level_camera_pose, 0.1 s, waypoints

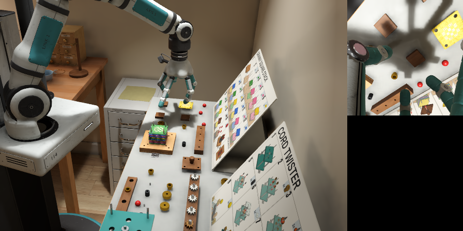R 30 560 1137, 0 100 0, 98 0 -21, 69, tips 0 -42 147, 113 -36 129, 24 34 146, -25 34 147, -113 -37 129. Base. Camera 658, 1 49 87, 100 -3 0
R508640534500600500598500479069t500500500i500500500m500500500r500500500l500500500 B500500500

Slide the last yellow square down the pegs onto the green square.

R513642549500600500592500462069i499500500 B501500500
